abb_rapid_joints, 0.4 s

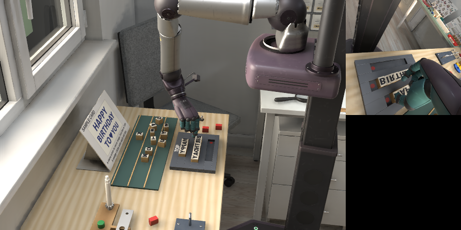R joints -10 87 -27 89 -119 -62 -16, 359 -30 62, 0 0 -100, -76 65 0, 18, tips 15 24 124, 15 70 125, 6 43 74, -10 40 66, -21 39 60. Torso joints 914. Base. Camera 11 1352 986, 25 -82 -51, -96 -29 0
MoveAbsJ [-10.0,87.2,-27.2,88.9,-119.3,-61.8,-16.0], vmax, fine, tool0;
g_MoveTo 17.7;
Set_thumb [14.9,24.1,124.0];
Set_index [15.0,70.3,125.1];
Set_middle [6.4,43.3,74.1];
Set_ring [-9.6,40.4,65.7];
Set_little [-21.0,39.2,59.7];
Set_torso [914.3];
Set_base [0.0,0.0,0.0];

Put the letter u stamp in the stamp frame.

MoveAbsJ [-4.5,85.7,-24.0,91.2,-109.7,-60.3,-8.3], vmax, fine, tool0;
g_MoveTo 17.4;
Set_thumb [15.1,24.7,124.0];
Set_index [14.9,69.4,125.0];
Set_middle [6.5,42.6,73.5];
Set_little [-20.7,39.2,59.8];
Set_base [-0.1,0.2,0.0];
